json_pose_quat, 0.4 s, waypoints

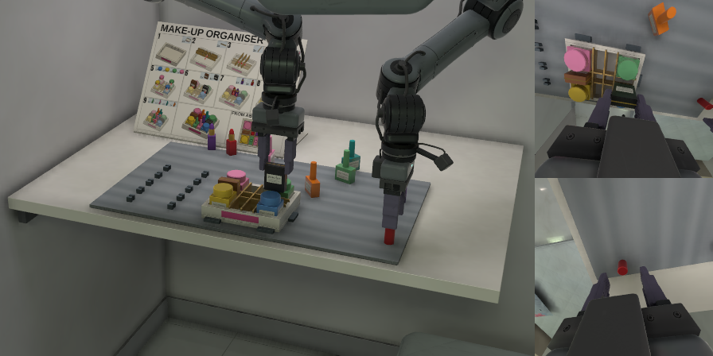R 58 -155 69, 0 0 -100, 89 -45 0, 56. L 197 55 123, 0 1 -100, -46 -89 0, 43. Base. Camera -1319 312 767, 90 -14 -40, -14 -99 3
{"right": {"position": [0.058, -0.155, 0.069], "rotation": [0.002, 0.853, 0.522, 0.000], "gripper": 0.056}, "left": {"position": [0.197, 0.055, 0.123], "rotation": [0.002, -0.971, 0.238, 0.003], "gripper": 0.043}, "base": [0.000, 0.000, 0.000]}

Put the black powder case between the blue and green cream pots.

{"right": {"position": [0.059, -0.155, 0.069]}, "left": {"position": [0.197, 0.054, 0.119], "rotation": [0.001, -0.971, 0.239, 0.002], "gripper": 0.033}}
